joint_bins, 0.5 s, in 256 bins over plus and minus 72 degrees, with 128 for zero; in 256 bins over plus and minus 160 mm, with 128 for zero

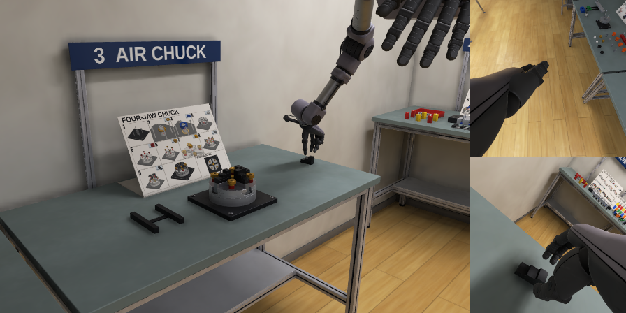R joints -42 35 70 23 -63 155, -81 -613 912, 1 0 -100, -91 -40 -1, 44, tips 15 18 125, 23 76 126, 5 76 126, -11 41 66, -27 38 59. L joints 21 46 134 57 -113 81, 447 331 1402, -6 -50 -87, -78 -52 35, 29, tips 55 -104 74, 30 -143 97, 5 -154 102, -20 -144 98, -44 -120 88. Torso joints 768. Base. Camera 926 775 1410, -40 -86 -30, -91 42 1

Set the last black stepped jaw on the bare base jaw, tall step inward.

133 125 119 125 131 125 101 128 131 128 127 124 128 128 125 128 128 128 128 128 128 128 128 128 128 128 128 128 77 128 128 128 128 128 128 128 128 128 128 128 128 128 127 126 128 128 128 128
